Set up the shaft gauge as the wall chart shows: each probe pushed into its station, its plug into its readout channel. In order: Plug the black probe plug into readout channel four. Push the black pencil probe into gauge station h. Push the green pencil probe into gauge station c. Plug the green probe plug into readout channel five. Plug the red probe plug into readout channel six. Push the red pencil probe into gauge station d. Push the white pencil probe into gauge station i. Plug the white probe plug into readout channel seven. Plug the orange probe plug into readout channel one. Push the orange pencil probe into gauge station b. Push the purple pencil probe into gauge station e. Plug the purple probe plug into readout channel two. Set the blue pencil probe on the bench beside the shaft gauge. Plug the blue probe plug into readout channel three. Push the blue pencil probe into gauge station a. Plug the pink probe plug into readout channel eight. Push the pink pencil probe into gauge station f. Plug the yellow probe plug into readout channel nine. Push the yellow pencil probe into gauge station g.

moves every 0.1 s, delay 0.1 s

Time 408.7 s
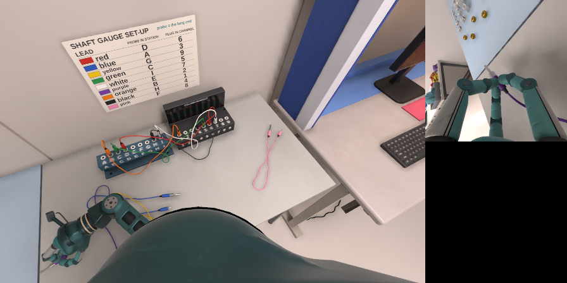C556 R380679260439565454551576539003t500496646i511507651m488507651e478645256

R500491501
R499482501
R498474502499499501500
R498467504
R497462508499499502500
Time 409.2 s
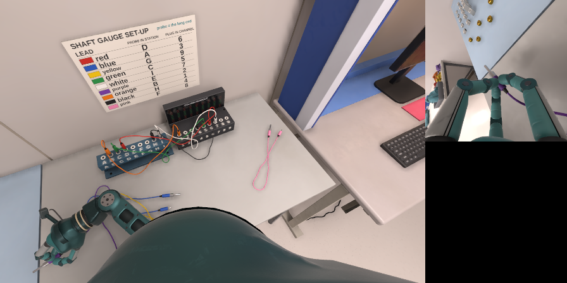C556 R379668261439564453550577539003t500496646i511507651m488507651e477645257

R496460510498499503500
R496459511498499503500
R497459513498498504500
R499460513498498504500
R500460514498498504500
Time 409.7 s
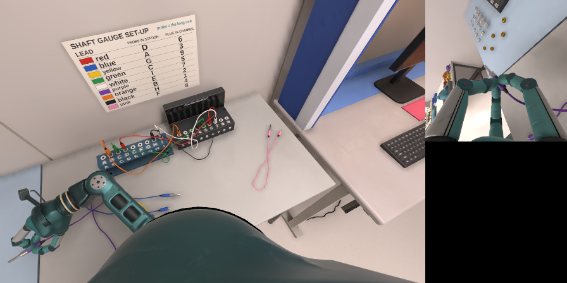C556 R378646267436558449544581537003t500496646i511507651m488507651e472643263

R501459514499497504500
R502460515499497503500
R503460515499497503500
R503460514499497503500
R504460514499498503500
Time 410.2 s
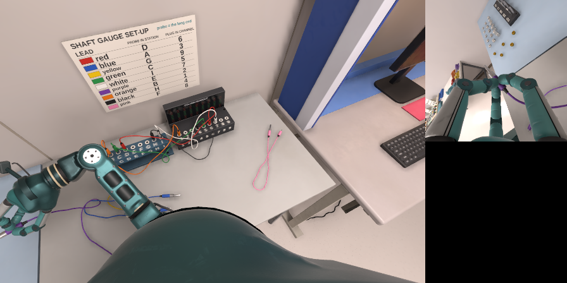C557 R379624275436553445537585538003t500496646i511507651m488507651e466637273

R504460514499498503500
R504460514499497503500
R504460514499497503500
R503459514499498503500
R503460514499498503500
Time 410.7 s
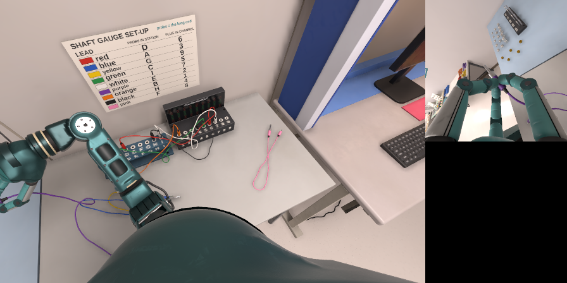C557 R381602282436549441531587538003t500497646i511507651m488507651e459628284

R503459513498498503500
R503459512498498502500
R503460513499498502500
R504460513499498503500
R504459512498498503500
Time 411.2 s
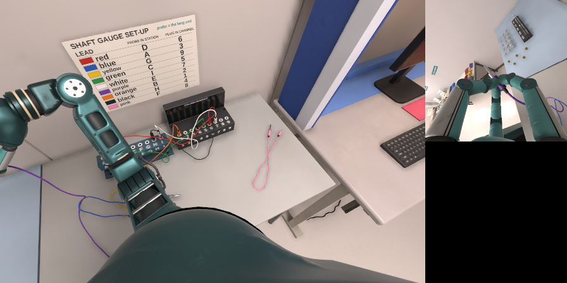C556 R383579289436544437525589537003t500497646i511507651m488507651e454616296

R505459512498498503500
R506459512499498503500
R506460511499498503500
R506460511
R506459511499499502500
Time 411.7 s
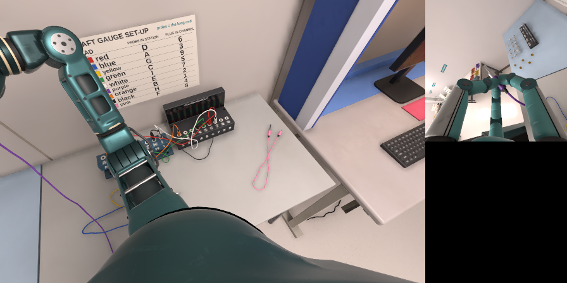C557 R386557296436540434520591536003t500497646i511507651m488507651e451600306

R506459511499498503500
R507459510499498503500
R507459510499499503500
R507459509
R508459509499499502500
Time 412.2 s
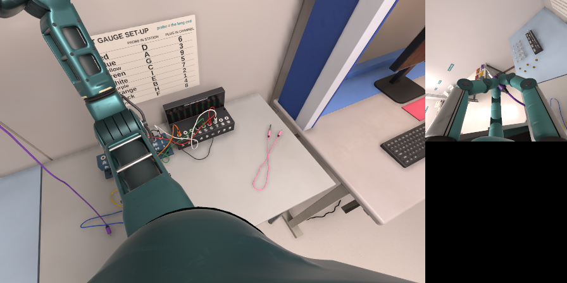C557 R389537301437536431515593535003t500497646i511507651m488507651e451586312

R508459509498499503500
R508459508498500503500
R508459507499500502500
R508463506499500502500
R507468504498500502500
